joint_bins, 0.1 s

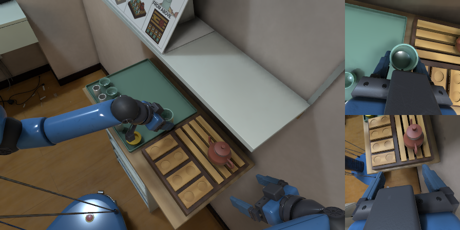R joints 12 38 58 40 -108 -102, 620 -188 164, -10 64 -76, 99 16 0, 94. L joints -14 -5 107 -15 -67 24, 533 160 92, 61 10 -78, 16 -99 0, 56. Torso joints 785. Base. Camera 326 -234 778, 29 48 -83, 89 -45 5

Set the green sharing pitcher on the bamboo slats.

128 128 128 128 128 128 255 125 136 119 126 129 132 144 128 128 128 128
